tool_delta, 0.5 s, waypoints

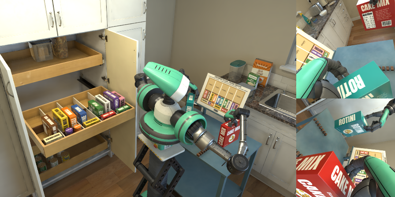R 610 959 1343, 42 86 29, -58 1 82, 46, tips 14 16 124, 24 77 125, 6 77 125, -10 43 56, -22 42 51. L 382 962 1678, -4 99 -13, -97 0 26, 46, tips 15 -16 124, 24 -77 125, 6 -77 125, -10 -42 56, -22 -41 51. Base. Camera 2153, 2 50 86, 100 -4 0

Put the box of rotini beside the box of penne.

R501502496500500500485t504542485i498476494m499477492r500500500l500500500 L500503498500500500485t504457485i498524494m500523493r500500500l500500500 B461531620
